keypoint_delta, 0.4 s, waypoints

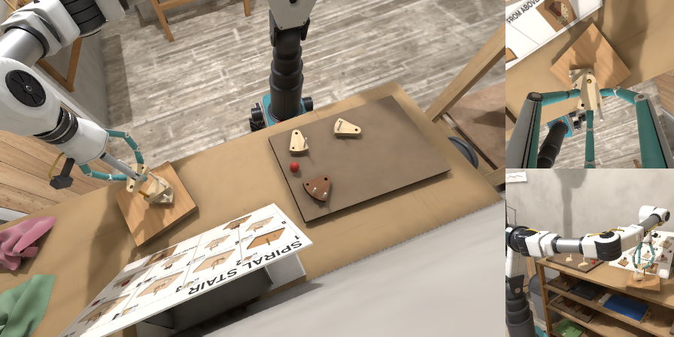R -338 485 234, 4 100 7, -80 -1 60, 41, tips 0 -26 199, 24 15 198, -23 14 199. Base. Camera 621, -9 90 43, 100 10 0

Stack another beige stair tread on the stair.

R503524503483500506509500487t501512497i482487494m516493495 B500500500
